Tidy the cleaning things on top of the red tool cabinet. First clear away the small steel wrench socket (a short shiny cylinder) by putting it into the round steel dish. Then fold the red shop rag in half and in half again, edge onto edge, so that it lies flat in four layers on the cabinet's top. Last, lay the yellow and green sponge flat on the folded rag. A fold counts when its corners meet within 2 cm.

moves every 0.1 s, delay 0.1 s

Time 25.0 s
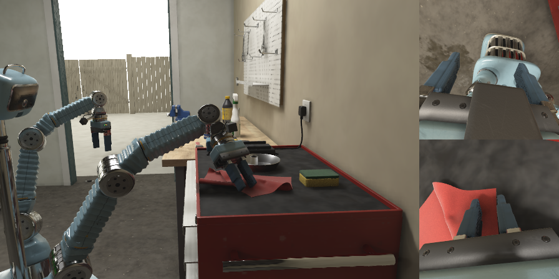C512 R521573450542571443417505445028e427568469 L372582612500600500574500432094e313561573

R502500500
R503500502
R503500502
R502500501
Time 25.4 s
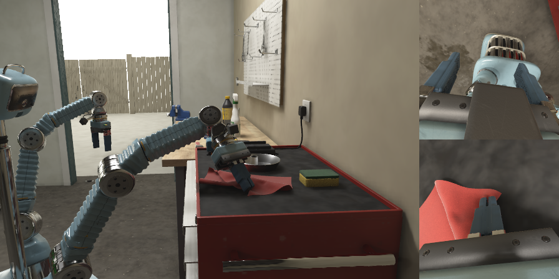C512 R522574450542571443416505445002e428569470 L372582612500600500574500432094e313561573

hold
hold
R503493503499497501500
R506485506497495501500
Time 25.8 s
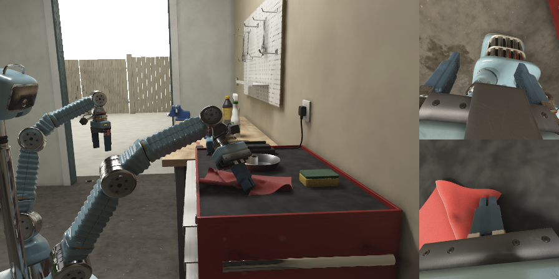C512 R522573451542571443417505445002e429569471 L372582612500600500574500432094e313561573

R508478509495493500500
R509475511493491499500
R510476514492489498500
R511478516491488497500
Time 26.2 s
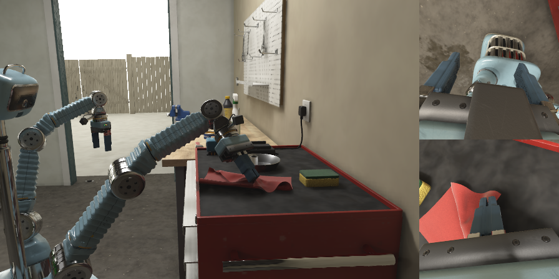C512 R527566455548567443423500436002e435573476 L372582612500600500574500432094e313561573

R512479517491487496500
R513481517491487496500
R511483516492488496500
R509485513493490497500
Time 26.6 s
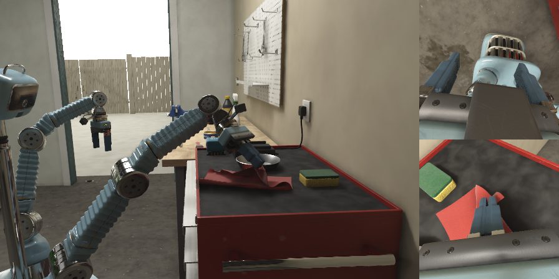C512 R532558461560557444435494424002e435573479 L372582612500600500574500432094e313561573

R505490508496494498500
R502495503498497499500
hold
hold
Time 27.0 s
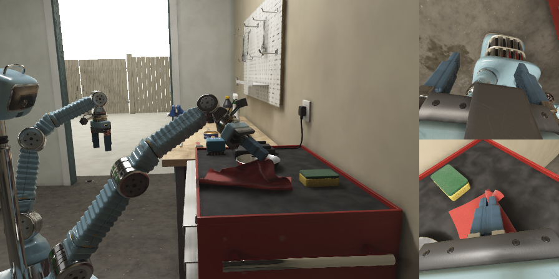C512 R534555464566553446441491419001e434572479 L372582612500600500574500432094e313561573

hold
hold
R504501505499497500500
R509504511497494501500
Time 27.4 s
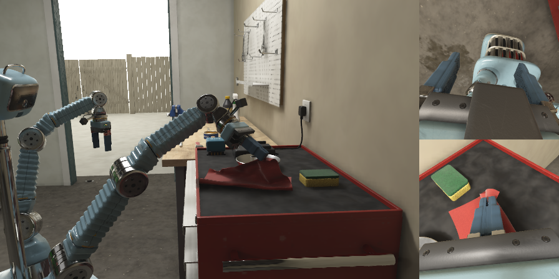C512 R534555464566553447442491419001e434572479 L372582612500600500574500432094e313561573

R514507516495492502500
R516508518495491502500
R516508518495490502500
R514508517496490502500
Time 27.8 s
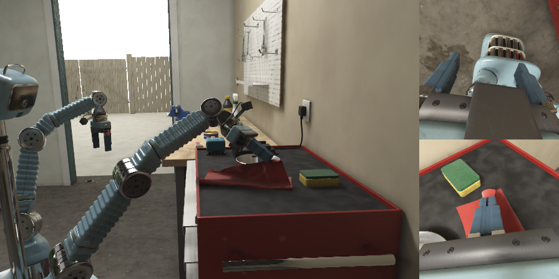C512 R541559471570552451451485414001e437575481 L372582612500600500574500432094e313561573

R512509515496490502500
R511509513497491502500
R509508512497492503500
R508506510498494502526
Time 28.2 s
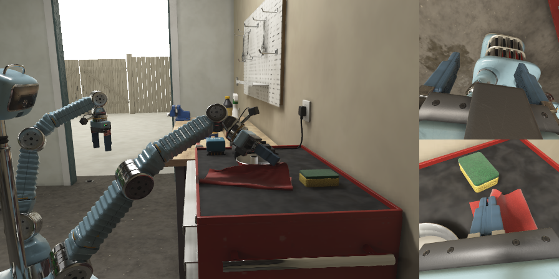C512 R546563477574552458463478409001e439576482 L372582612500600500574500432094e313561573

R505503507498497501500
R501499504
R499498503500499500500
R497496500501499500508
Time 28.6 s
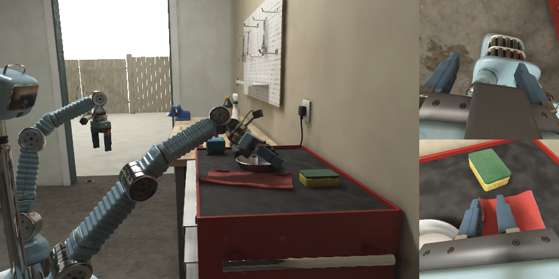C512 R549565479575552459468476409027e440577483 L372582612500600500574500432094e313561573

R489489497504500500500
R479482497507500499511
R468475497509499499500
R461473498508498499513
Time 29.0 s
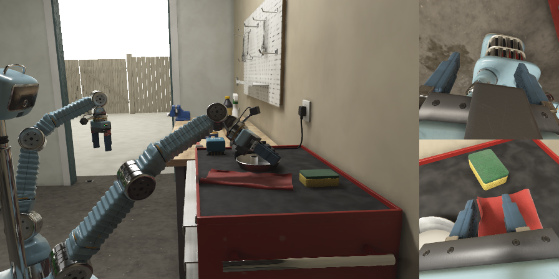C512 R543561479576554464468482407046e434572479 L372582612500600500574500432094e313561573

R456473499507496499500
R453474501506494499512
R451474501505493499500
R451475502504493500513
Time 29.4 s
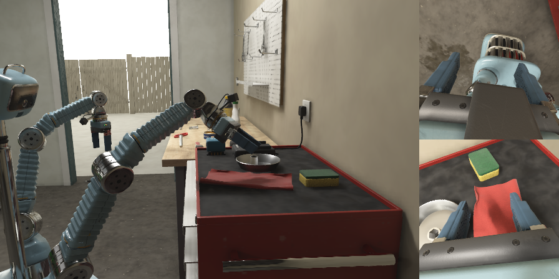C512 R526550479579556474474492404072e418564467 L372582612500600500574500432094e313561573

R451475502505493500500
R452475502505493500509
R456477501504494499500
R464481501503495500500
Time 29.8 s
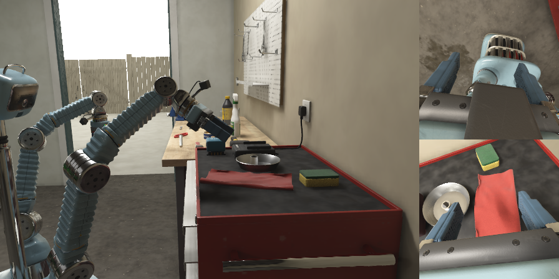C512 R506541480582556485483498401094e406561458 L372582612500600500574500432094e313561574

R477488501502497500500
hold
R499499500
hold
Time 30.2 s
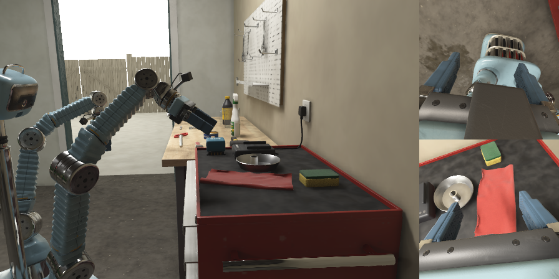C512 R499537481582556489487500401094e404561456 L372582612500600500574500432094e313561574

hold
hold
R501504498502506502500
R503511497503511504494
